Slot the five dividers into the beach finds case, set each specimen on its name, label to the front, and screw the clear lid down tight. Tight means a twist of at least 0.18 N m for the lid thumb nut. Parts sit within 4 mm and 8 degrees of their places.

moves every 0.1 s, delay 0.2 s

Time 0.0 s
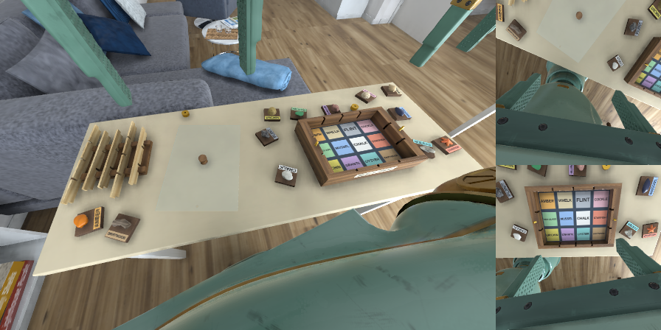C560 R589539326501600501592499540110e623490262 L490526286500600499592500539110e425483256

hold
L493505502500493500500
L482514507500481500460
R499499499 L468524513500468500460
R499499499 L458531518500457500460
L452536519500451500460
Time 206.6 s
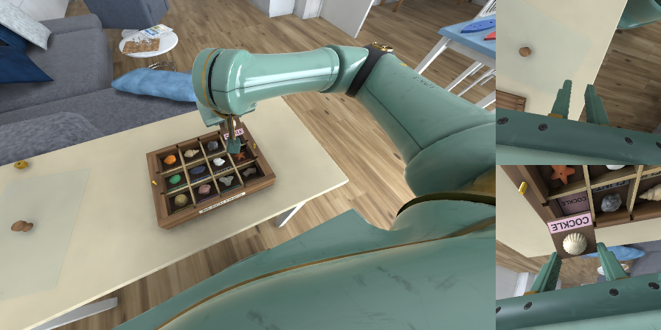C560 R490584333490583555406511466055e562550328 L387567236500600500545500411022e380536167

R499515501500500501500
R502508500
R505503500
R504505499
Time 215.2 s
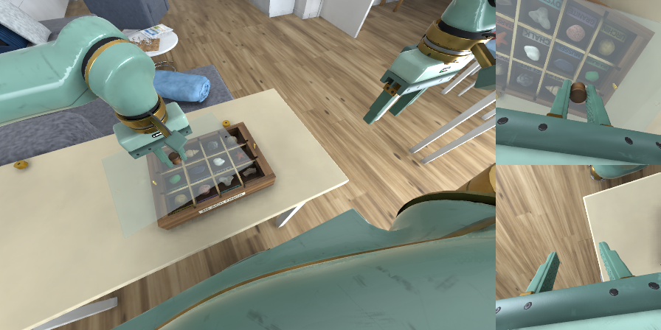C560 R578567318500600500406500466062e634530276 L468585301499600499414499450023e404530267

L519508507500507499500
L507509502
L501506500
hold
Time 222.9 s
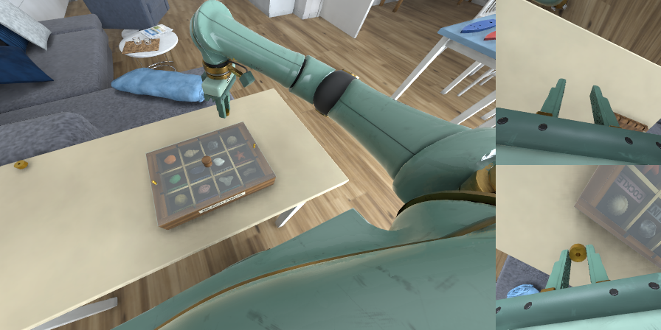C560 R488591349500600501473501404025e555555327 L380569240500600500427500432043e378536172

R532497464498483499500e535493500 L467512532501446501500
R524506472498487499500e525503497 L466512533500446501500
R517508480499490499500e516507497 L467511533500445501500
R509506489499494499500 L467511532501445501500e493493533
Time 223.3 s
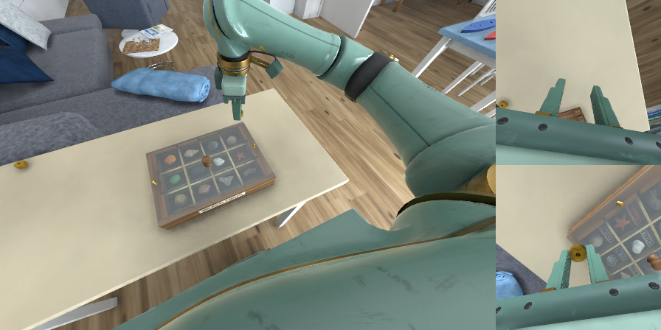C560 R500585335499600501500501400025e569552327 L366574254501600499496500400040e373533184

R504502496 L466512532501445502500e495492535
L466512533500445502500
L468513532500446501500
L469514531501448501500
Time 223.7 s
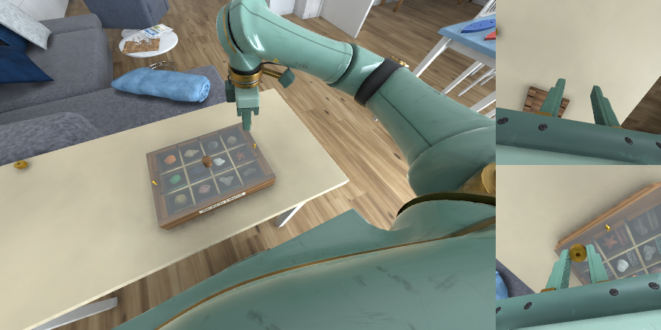C560 R503587331500600500507500400025e572554327 L352579268500600499568499427040e371530200

L472515527501452502500
L479515521501460502500
L486514514501470501500
L493509507501483501500
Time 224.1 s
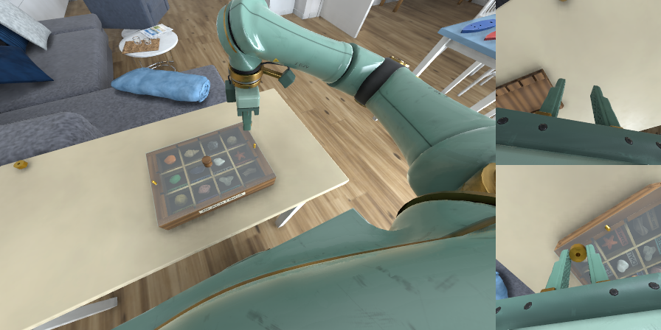C560 R503587331500600500507500400025e572553327 L340586280501600499600499491040e372532216

hold
hold
L500499499500500500500
hold
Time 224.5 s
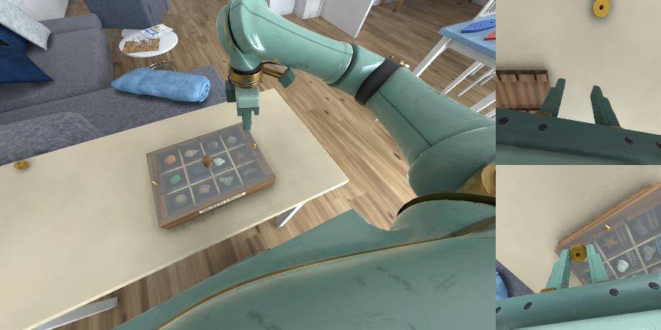C560 R503587331500600500507500400025e572553327 L338589283500600500599500512040e372534218

hold
B500501499
B499507491
B497518476
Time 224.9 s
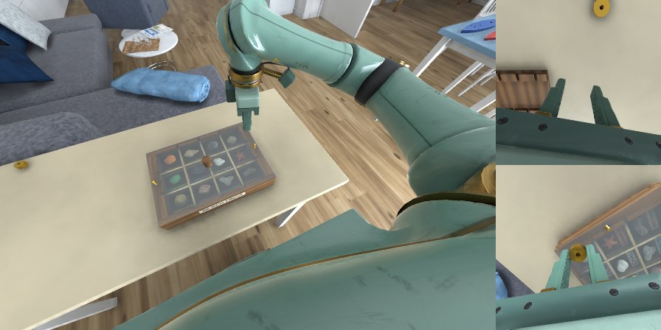C560 R503587331500600500507500400025e572554326 L338589283500600499599500512040e372534219

B495531461
B494540450
B494543444
B495542446
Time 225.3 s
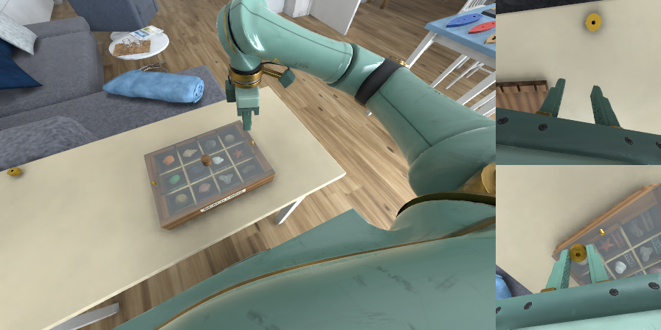C560 R503587331500600500507500400025e572554324 L338589283500600500599500512040e371534220

B495536454
B496527466
B498514482
hold
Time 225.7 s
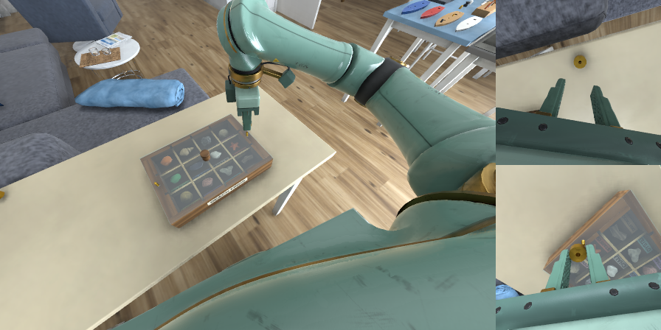C560 R503587331500600500507500400025e572554326 L338589283500600499599500512040e372533220

hold
hold
hold
hold
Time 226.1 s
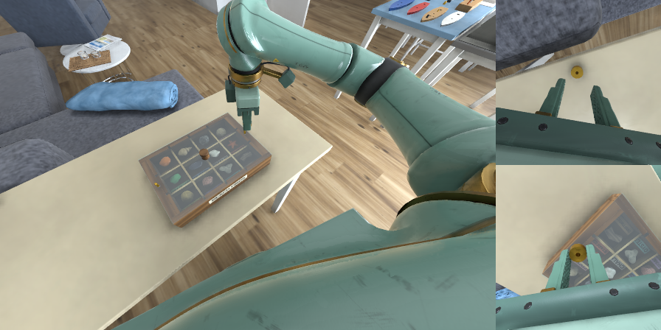C560 R503587331500600500507500400025e571553326 L338589283500600499599500512040e372533218

hold
hold
hold
L500513499
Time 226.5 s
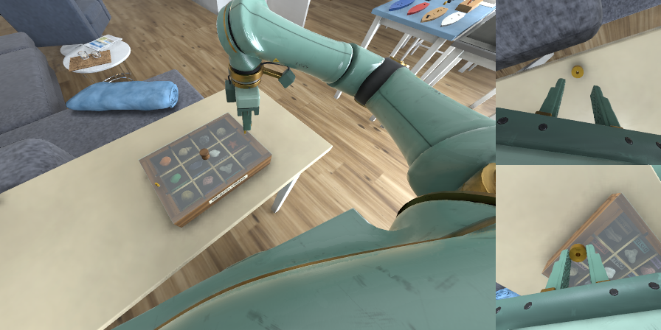C560 R503587331500600500507500400025e572554327 L338589283500600500599500512040e372534219

L499527499
L499533499
L500530500
L500524499
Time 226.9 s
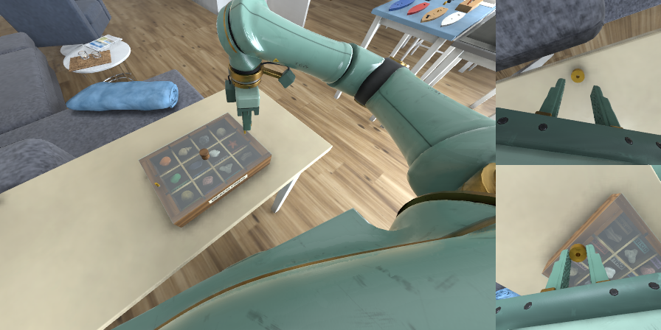C560 R503587331500600500507500400025e572554327 L337598283501600499599500512040e373537219

L500518499
L500514499
L501510500
L501505500
